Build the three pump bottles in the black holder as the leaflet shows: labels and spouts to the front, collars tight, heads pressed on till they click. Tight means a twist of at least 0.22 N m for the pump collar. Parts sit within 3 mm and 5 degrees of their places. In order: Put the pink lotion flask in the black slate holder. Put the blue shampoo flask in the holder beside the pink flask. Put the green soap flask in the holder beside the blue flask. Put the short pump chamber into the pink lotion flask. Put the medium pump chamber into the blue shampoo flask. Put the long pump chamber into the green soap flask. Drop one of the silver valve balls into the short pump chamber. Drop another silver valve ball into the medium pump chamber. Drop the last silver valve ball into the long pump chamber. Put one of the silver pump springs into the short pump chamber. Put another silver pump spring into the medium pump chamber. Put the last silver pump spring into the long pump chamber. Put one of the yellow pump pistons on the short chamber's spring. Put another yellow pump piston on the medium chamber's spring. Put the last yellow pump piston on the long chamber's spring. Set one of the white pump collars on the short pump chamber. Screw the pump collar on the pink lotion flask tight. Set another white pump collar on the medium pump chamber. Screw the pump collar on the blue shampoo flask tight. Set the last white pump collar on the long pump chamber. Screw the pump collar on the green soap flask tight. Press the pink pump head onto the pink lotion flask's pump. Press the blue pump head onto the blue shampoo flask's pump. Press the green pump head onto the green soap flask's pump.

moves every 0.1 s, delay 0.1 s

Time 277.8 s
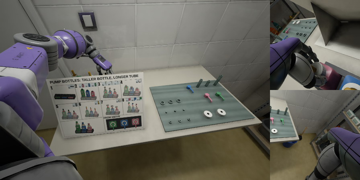C546 R636538242500600500561500580096t515488623i521606624m504606625r487607622e606530162 L455608381500600500409500541037t522480625i523427625m505428625r489457556e427539326 E537546

L499485499500490500500t497506500i500494500m500494500r500502504
Lt495505500m501496500r501503506
Li500498500r501503507
Lt497500500r500501506
L500500500t498500500r500500504
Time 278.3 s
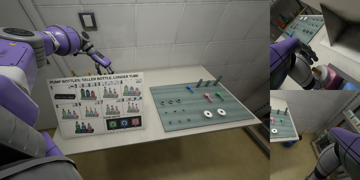C546 R636538242500600500561500580096t515488623i521606624m504606625r487607622e606530161 L455602381500600500404500529048t517485625i523421625m506422625r490460562e421535323 E537546

L500497500
L500486500r500500501
L500473500
L500469500
L500472500
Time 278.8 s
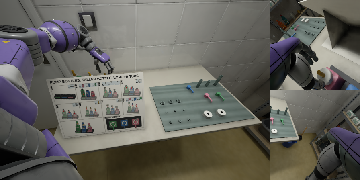C546 R636538242500600500561500580096t515488623i521606624m504606625r487607622e606530162 L455594381500600500404500529048t515485625i523422625m506422625r490460566e420533322 E537546

L500483500
hold
hold
hold
hold
B503497500
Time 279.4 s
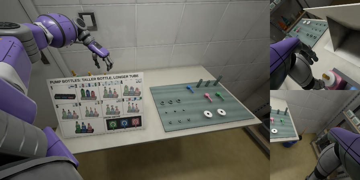C546 R636538242500600500561500580096t515488623i521606624m504606625r487607622e606530162 L455589381500600500404500529048t515485625i523422625m506422625r490460566e419531322 E537546

B509492500
B515486500
B520480501
B525475501
B530472500
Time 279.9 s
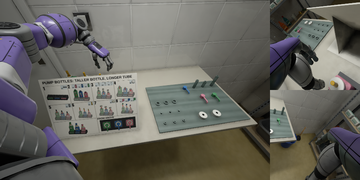C546 R636538242500600500561500580096t515488623i521606624m504606625r487607622e604530161 L455589381500600500404500529048t515485625i523422625m506422625r490460566e417531322 E537546

B533469500
B536466501
B537465501
B537465501
B536465501
